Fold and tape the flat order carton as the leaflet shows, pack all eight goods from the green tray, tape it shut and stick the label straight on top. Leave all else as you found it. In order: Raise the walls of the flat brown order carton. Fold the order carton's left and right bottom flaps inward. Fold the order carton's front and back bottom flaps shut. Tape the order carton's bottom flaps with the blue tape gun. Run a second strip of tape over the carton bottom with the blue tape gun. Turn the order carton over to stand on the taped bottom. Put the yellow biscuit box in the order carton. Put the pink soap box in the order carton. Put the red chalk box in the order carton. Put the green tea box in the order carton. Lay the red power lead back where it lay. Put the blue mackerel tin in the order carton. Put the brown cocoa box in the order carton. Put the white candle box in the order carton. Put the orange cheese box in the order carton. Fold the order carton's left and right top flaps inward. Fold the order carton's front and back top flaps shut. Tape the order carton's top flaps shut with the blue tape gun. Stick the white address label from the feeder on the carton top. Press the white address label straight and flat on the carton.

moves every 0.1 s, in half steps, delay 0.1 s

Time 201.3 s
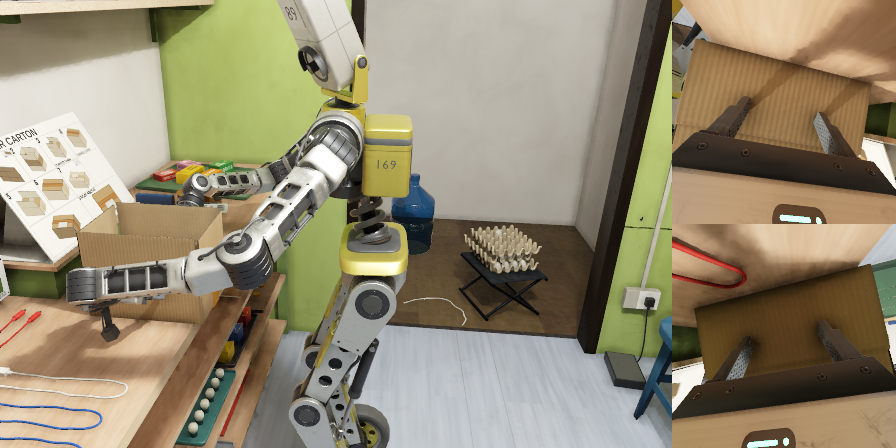C523 R395651561490552415599500488090e453630657 L390650512510553584401500512090e455607467

R507490532503498499500 L498498480
R505470540502494504500 L500490472499500502500
R506456538503488506500 L503486474496502502500
R505444535507482508500 L504486477492506507500
R505440535510478510500 L507486479490510510500
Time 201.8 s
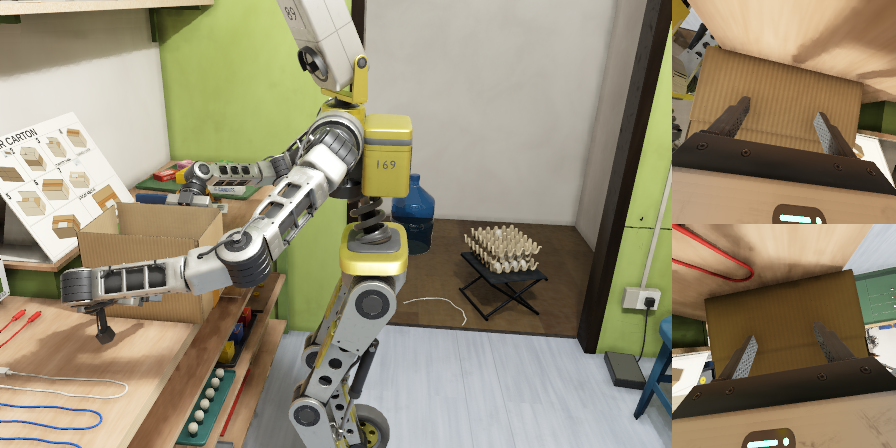C523 R397644570493554416600503494080e453627663 L390648506510555583401499513090e455606466

R508442539509476512500 L509486480487512511500
R514448545507476511500 L509484480483512513500
R517452551509474512500 L511484481480514514500
R518454557509474512500 L511484481480514514500
R521456563509474512500 L509484484482514515500
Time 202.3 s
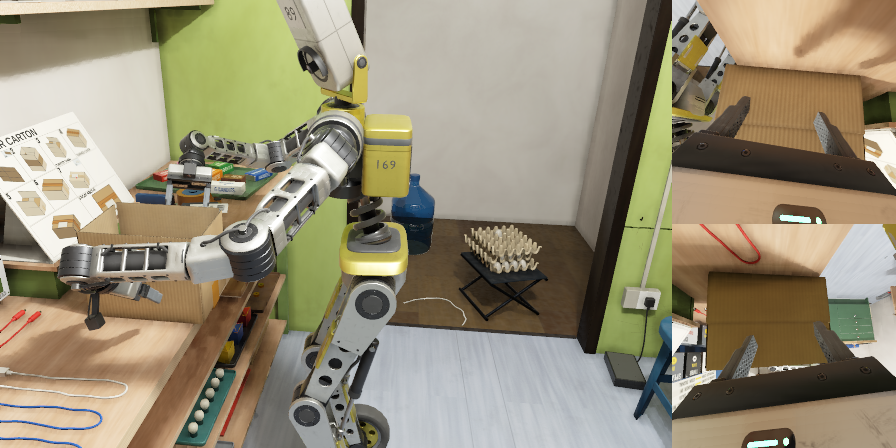C523 R400629582505561421597515518080e449618669 L393644501512568572404490526090e458601462

R525458570510472515500 L508486486483512513500
R524460574510470515500 L506486485483512513500
R525462577513470514500 L506488485483512513500
R527466582513470514500 L506490485483512513500
R528470583510468515500 L508490486483514513500
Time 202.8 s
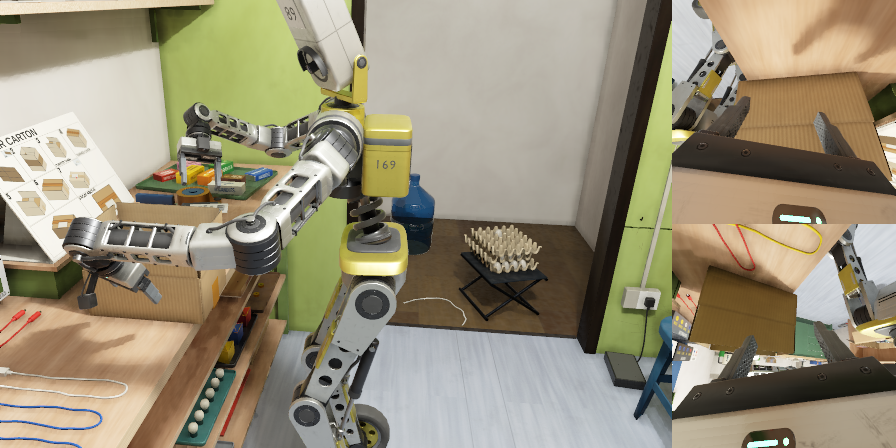C523 R407618602516571431586524545080e450609679 L395640497510580559410483539090e461596459

R527474585510468515500 L508488486483514513500
R527478585513470514500 L505488487482514515500
R529482586513470514500e526460543 L505490487482514515500
R529486586510468515500e534444549 L505490487482514515500
R528490588510468515500e539444548 L504490489480514514500
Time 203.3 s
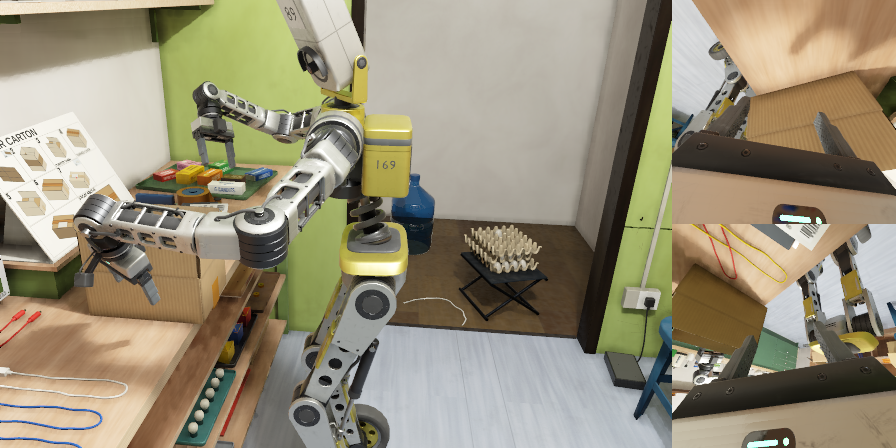C523 R416611628524581446562530572080e458597692 L397637493504591541420478555090e465591456

R528490588512468516500e542448543 L503490490481514512500
R530492589512468516500e544450539 L503490490483514513500
R530492589512468516500 L503490490482514515500
R530492589513468514500e549466528 L505490491482512515500
R530494589514470515500 L501488494483512513500
